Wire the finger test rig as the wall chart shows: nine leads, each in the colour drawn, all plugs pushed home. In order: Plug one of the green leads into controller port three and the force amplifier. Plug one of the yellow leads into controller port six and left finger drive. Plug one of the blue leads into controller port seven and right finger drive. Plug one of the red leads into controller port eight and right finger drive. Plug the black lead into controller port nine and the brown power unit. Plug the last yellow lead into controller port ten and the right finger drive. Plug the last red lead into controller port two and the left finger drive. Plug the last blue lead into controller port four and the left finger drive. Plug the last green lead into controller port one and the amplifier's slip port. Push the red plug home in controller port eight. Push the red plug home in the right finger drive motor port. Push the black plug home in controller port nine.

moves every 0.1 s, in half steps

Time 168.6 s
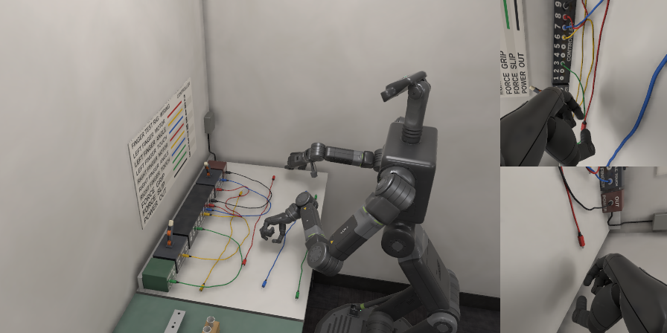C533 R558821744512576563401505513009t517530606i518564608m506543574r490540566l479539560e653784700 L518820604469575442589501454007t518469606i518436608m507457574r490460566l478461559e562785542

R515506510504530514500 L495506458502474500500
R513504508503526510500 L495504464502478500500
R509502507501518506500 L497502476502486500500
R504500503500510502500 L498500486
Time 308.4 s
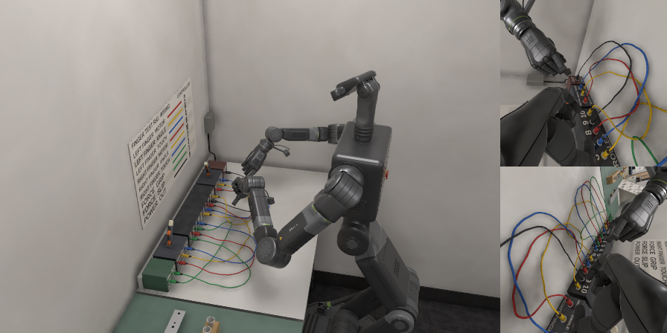C533 R496799700442578523476510404028t516517607i516577608m506543574r490540566l479539559e603761723 L484799652441578518475504403033t517485612i515418615m506456574r490460566l479461560e519782548

Lt499523515i499478513
Lt498523508i501484506
Lt498515502i501493501
Li501495499
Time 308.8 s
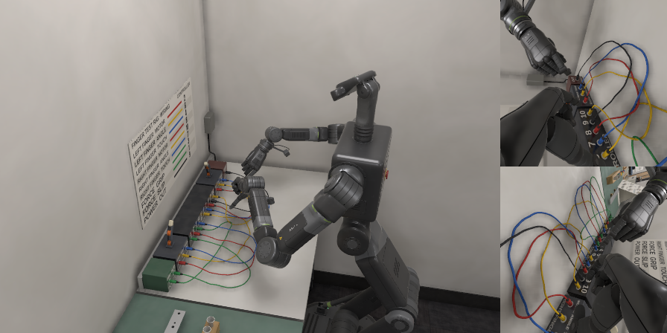C533 R496799700442578523476510404028t516517607i516577608m506543574r490540566l479539559e603761723 L484799652441578518475504403068t516510623i515398625m506456574r490460566l479461560e519782548

Lt499503500
hold
L500498498t500490501i500510501
L498500500t500487502i500517502
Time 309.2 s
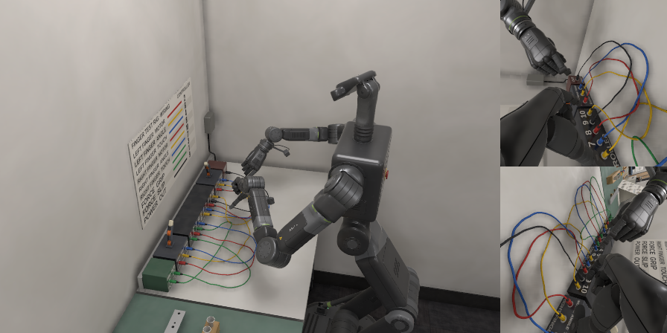C533 R496799700442578523476510404028t516517607i516577608m506543574r490540566l479539559e603761723 L484799652441578518475504403064t515508624i515401625m506456574r490460566l479461560e519782548

L497502506t500486501i499516501
L492504517498500500500i500513500
L489508524498498502500i500512500
L487508526i500512500
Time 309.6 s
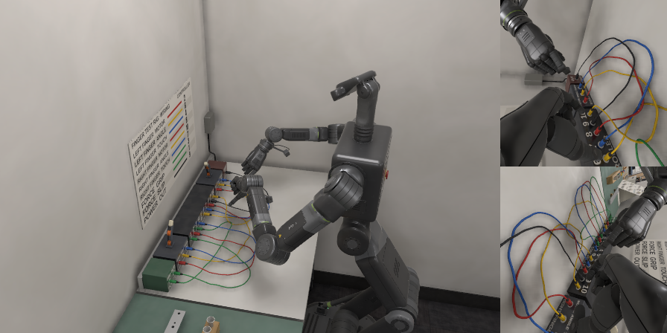C533 R496799700442578523476510404028t516517607i516577608m506543574r490540566l479539559e603761723 L482800656440578517476503403042t515495626i515419625m506456574r490460566l479461560e518782551

L487510526498500502500t500499498i500512500
L485510526499500504500t500493499i500512500
L485510526499500504500t500489500i500512500
L487510526t500488500i500511500
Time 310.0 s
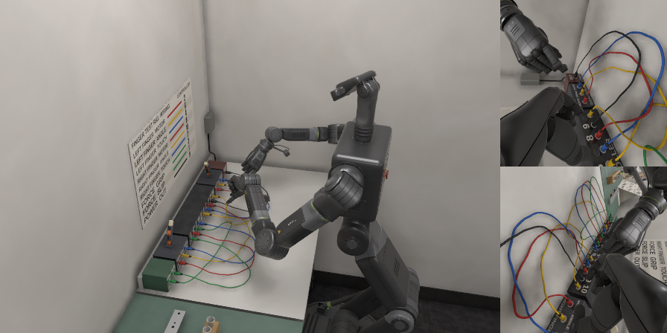C533 R496799700442578523476510404028t516517607i516577608m506543574r490540566l479539559e603761723 L479803662439577516476501403028t515488624i515434626m506456574r490460566l479461560e518781557

L487508526498500502500t500489500i500506500
L487510526498500502500t500489500i500504500
L485510526499500504500t500489500
L485510528t500489500
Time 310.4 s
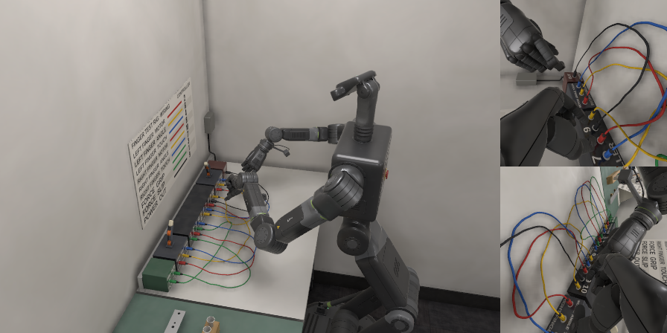C533 R496799700442578523476510404028t516517607i516577608m506543574r490540566l479539559e603761723 L476805668437576515476499403012t515475625i515439626m506456574r490460566l479461560e518779563

L487510528499500504500t500498499i500503499
L487508526t500495499i501507498m500500498r500500499l500500499
L487508526498500502500t500496500i500499500m500500501r500500501l501500500
L485510526498500502500t500497500i500501500m500500501r500499500
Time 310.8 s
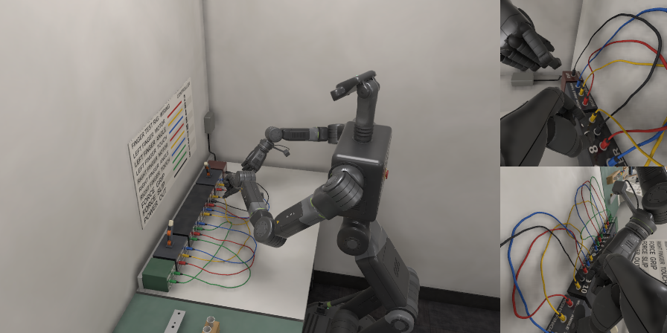C533 R496799700442578523476510404028t516517607i516577608m506543574r490540566l479539559e603761723 L473807673436576514476498403004t515469624i516442625m506456574r490460566l479461559e518777569

L487510526t501494499i501504499m500500499r500500499l500500499
L486510520499500504500t500501500i500499500m500500499r499500500l500501500
L488512514t499500501i499496501m500500501r500500501
L489512507t499501501i499495501m500500501r500500501l500500501
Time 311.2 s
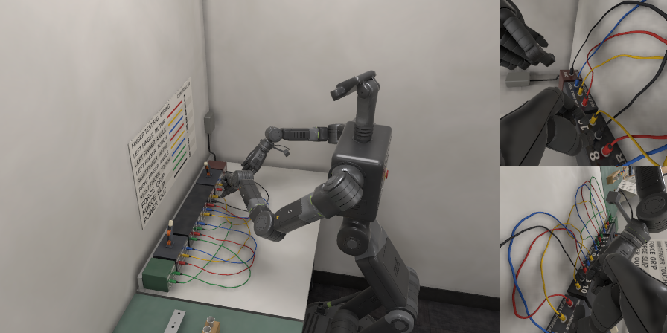C533 R496799700442578523476510404028t516517607i516577608m506543574r490540566l479539559e603761723 L470810678435574513476496403004t515468624i516441625m506456574r490460566l479461559e518775574

L490512503
L490512499
L490514499
L490514499
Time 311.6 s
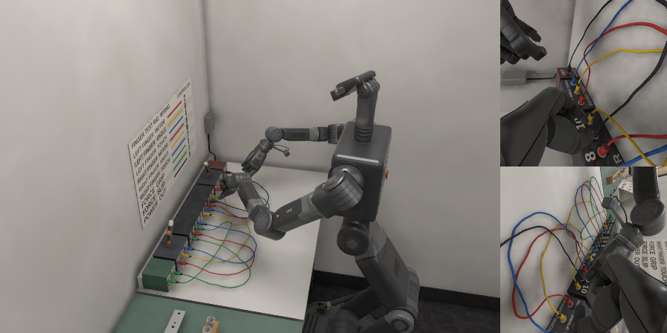C533 R496799700442578523476510404028t516517607i516577608m506543574r490540566l479539559e603761723 L468813678435574513476496403004t515467625i516440625m506456574r490460566l478461560e518775576

L492514501e493490505
L492512501e488486504
L492510499e490488503
L494506499
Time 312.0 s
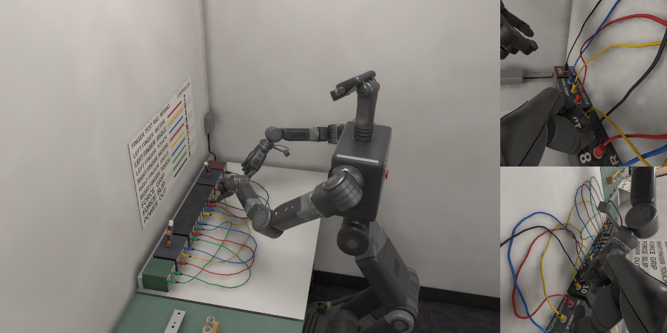C533 R496799700442578523476510404028t516517607i516577608m506543574r490540566l479539559e603761723 L465816679434574513476496403004t515467625i516440625m506456574r490460566l478461560e516773577

hold
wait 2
L502498498
L502500498
L500506500
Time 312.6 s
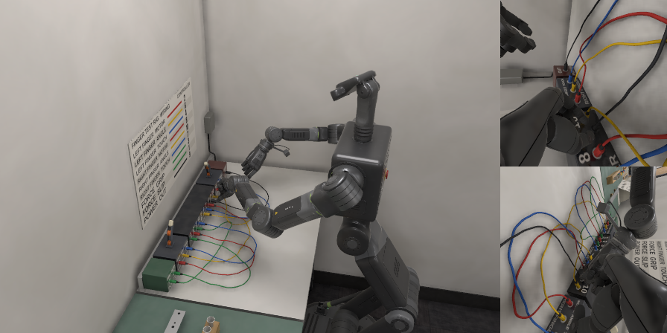C533 R496799700442578523476510404028t516517607i516577608m506543574r490540566l479539559e603761723 L465817679435574513476496403004t515467625i516440625m506456574r490460566l478461560e516773577

L498508500e495494505
L498510500e492490503
L498510498e492488503
L500510500e495490505
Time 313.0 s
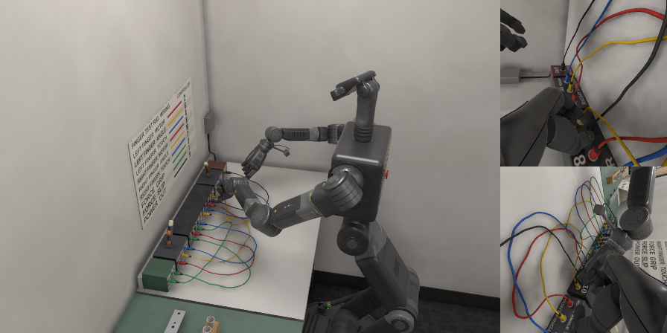C533 R496798700442578523476510404028t516517607i516577608m506543574r490540566l479539559e603761723 L465819679434574513476496403004t515467625i516440625m506456574r490460566l478461560e515771577

L498510500e495490505
L500508500e495492505
Le494490503
hold
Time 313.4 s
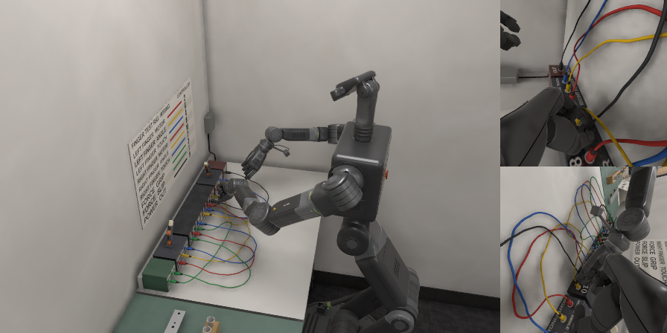C533 R496799700442578523476510404028t516517607i516577608m506543574r490540566l479539559e603761723 L464821680434574513476496403004t515467625i516440625m506456574r490460566l478461560e514769578

L499498496
hold
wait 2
Lt500494500i500504500
hold
